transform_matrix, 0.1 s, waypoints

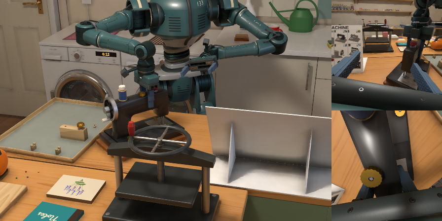R 480 -306 163, 0 -1 -100, -97 -25 0, 44. L 411 -76 231, 76 -64 -6, -64 -74 -22, 110. Base. Camera 2088 -741 888, -87 27 -42, 31 95 -3
right matrix: 0.253 -0.968 -0.001 0.480 -0.967 -0.253 -0.007 -0.306 0.007 0.003 -1.000 0.163; gripper: 0.044
left matrix: -0.095 -0.640 0.763 0.411 -0.203 -0.738 -0.644 -0.076 0.975 -0.216 -0.060 0.231; gripper: 0.110
base: 0.000 0.000 0.000

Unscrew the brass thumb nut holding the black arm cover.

right matrix: 0.193 -0.981 0.000 0.495 -0.981 -0.193 0.001 -0.290 -0.001 -0.001 -1.000 0.166; gripper: 0.034
left matrix: -0.090 -0.641 0.762 0.414 -0.198 -0.739 -0.644 -0.074 0.976 -0.209 -0.061 0.229
